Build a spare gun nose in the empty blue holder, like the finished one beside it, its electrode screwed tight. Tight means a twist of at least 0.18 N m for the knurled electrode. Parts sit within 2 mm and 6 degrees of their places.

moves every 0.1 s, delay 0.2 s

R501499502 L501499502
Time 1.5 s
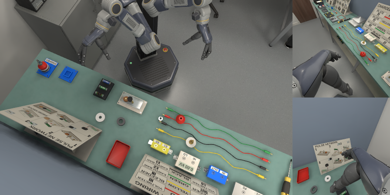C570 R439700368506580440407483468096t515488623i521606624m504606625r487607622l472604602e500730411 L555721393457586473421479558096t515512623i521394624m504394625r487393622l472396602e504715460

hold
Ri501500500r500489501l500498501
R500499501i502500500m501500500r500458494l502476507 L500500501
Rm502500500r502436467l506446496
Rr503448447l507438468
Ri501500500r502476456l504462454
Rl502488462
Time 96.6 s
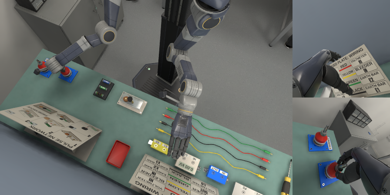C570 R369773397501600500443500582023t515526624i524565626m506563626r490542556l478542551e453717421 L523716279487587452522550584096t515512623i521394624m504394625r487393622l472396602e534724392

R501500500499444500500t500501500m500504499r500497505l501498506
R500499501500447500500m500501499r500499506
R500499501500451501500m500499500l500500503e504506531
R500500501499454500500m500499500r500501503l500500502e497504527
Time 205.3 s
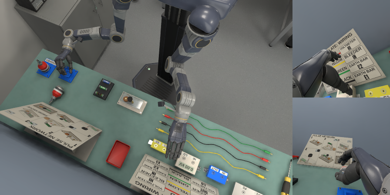C570 R376772390522551417447434446029t515524624i524569626m506568625r490540566l479539560e452755447 L523747280487587452522550584096t515512623i521394624m504394625r487393622l472396602e534755392

R493502505498504482500
R494503505499503482500
R494503504500503483500
R494503504500503483500
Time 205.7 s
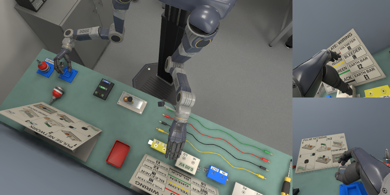C570 R373773392530541414428450451029t515524624i524569626m506568625r490540566l479539560e450755447 L523747280487587452522550584096t515512623i521394624m504394625r487393622l472396602e534755392

R495503504500503482500
R496504504500502482500
R496505503500501483500
R497505502501501483500
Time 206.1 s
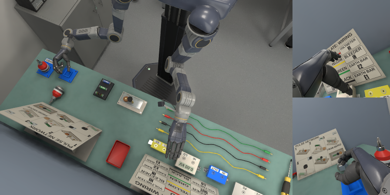C570 R371774394535533413417469454029t515524624i524569626m506568625r490540566l479539560e449755447 L523747280487587452522550584096t515512623i521394624m504394625r487393622l472396602e534755392

R498504502501501484500
R499505502501500488500
R499507502501500493500
R500506501500500496500
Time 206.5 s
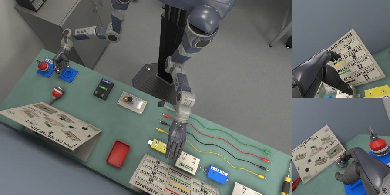C570 R369776394542524412411492455029t515524624i524569626m506568625r490540566l479539560e446754447 L523747280487587452522550584096t515512623i521394624m504394625r487393622l472396602e534755392

hold
hold
R501497500i500501500m500501500
R501491500t500491500i500509500m500510500
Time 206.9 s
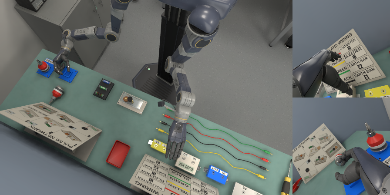C570 R369778395543522412411495455029t515524624i524569626m506568625r490540566l479539560e445754447 L523747280487587452522550584096t515512623i521394624m504394625r487393622l472396602e534755392

R500485499501500500500t500485500i500515500m500516500
R499482497506501499500
R498481495512502497500
R498483494515502496500
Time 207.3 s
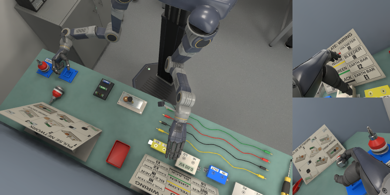C570 R369773394543525413410498455055t515512624i524582626m506582625r490540566l479539560e446754446 L523747280487587452522550584096t515512623i521394624m504394625r487393622l472396602e534755392

R498488493517503496500i500501500
R498491493518504496500
R498493493518505496500
R497494492518505497500
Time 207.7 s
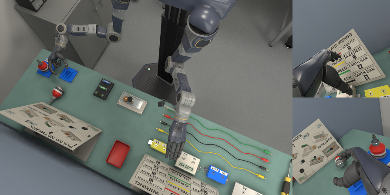C570 R367768391541544420409514461060t515509624i524584626m506585625r490540566l479539560e447754446 L523747280487587452522550584096t515512623i521394624m504394625r487393622l472396602e534755392

R497495491518506497500
R497496491517507497500
R497497490517507498500
R496498489517507498500
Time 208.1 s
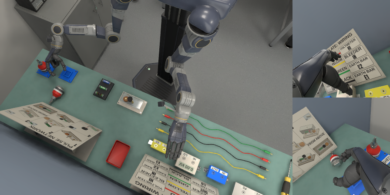C570 R365767388537562431407528475060t515509624i524584626m506585625r490540566l479539560e444753444 L523747280487587452522550584096t515512623i521394624m504394625r487393622l472396602e534755392

R496499489517507498500
R496500489517508499500
R497501489517509500500
R497501489517509500500
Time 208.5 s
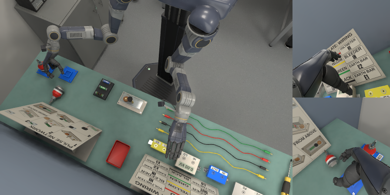C570 R363768383532577445406534494060t515509624i524584626m506585625r490540566l479539560e439750440 L523747280487587452522550584096t515512623i521394624m504394625r487393622l472396602e534755392

R497502489517510500500e486490488
R496502488516510501500
R496503488516510502500
R497503488516510502500
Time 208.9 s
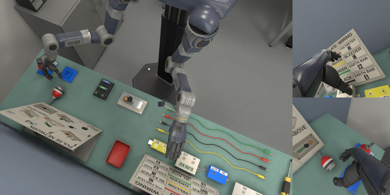C570 R361769379525589461407533517060t515509624i524584626m506585625r490540566l479539560e434746435 L523747280487587452522550584096t515512623i521394624m504394625r487393622l472396602e534755392

R497503488515511503500
R497504489514510503500
R498504490512509503500
R497504491509507503500
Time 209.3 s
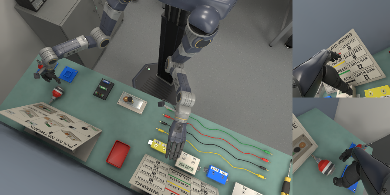C570 R359772374517596480410524538060t515509624i524584626m506585625r490540566l479539560e429740426 L523747279487587452522550584096t515512623i521394624m504394625r487393622l472396602e534755392

R497503491506505502500
R498502495503502501500
R500500499
hold
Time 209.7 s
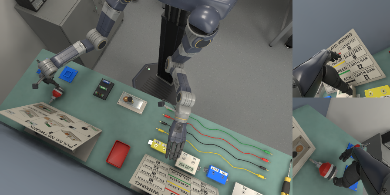C570 R357773371513599489413517547060t515509624i524584626m506585625r490540566l479539560e427736421 L523747279487587452522550584096t515512623i521394624m504394625r487393622l472396602e535755392

hold
hold
Rt500498501i499504501m500495498
Rt500491501i497511501m499481490
Rt500484500i494516499m499463470
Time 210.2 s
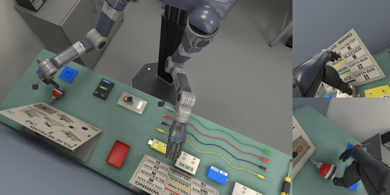C570 R357773371513599488413517547060t515509624i524584626m506585625r490540566l479539560e427736421 L523747280487587452522550584096t515512623i521394624m504394625r487393622l472396602e535755392

Rt500482498i494516497m500466456
Ri494511497m501480461
hold
hold
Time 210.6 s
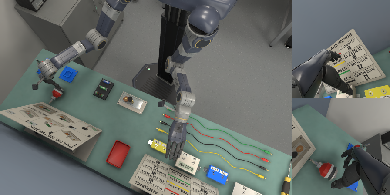C570 R357773371513599488413517547067t515492624i517602625m506545588r490540566l479539560e427736421 L523747279487587452522550584096t515512623i521394624m504394625r487393622l472396602e534755392

Rm500500498
hold
B503501500
B512503500
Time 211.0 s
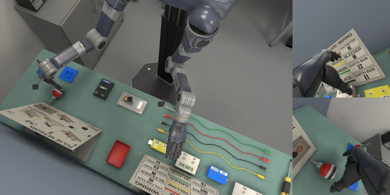C570 R357773371513599488413517547071t515488623i515606623m506544575r490540566l479539560e427736421 L523747279487587452522550584096t515512623i521394624m504394625r487393622l472396602e534755392

B523505500
B530506500
B527505500
B515503500
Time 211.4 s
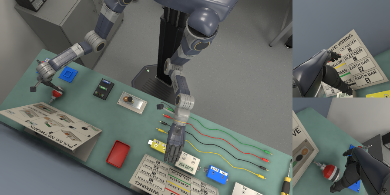C570 R355773366512598488413517546071t515488623i515606623m506544574r490540566l479539560e425736416 L521746274487586451522550584096t515512623i521394624m504394625r487393622l472396602e532755387

hold
hold
hold
hold
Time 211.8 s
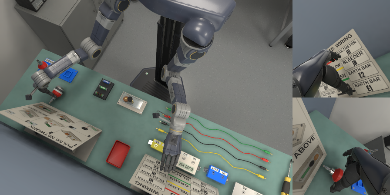C570 R352773360513599488413517547071t515488623i515606623m506544574r490540566l479539560e422737410 L518747268487587452522550584096t515512623i521394624m504394625r487393622l472396602e530756380

hold
hold
hold
hold
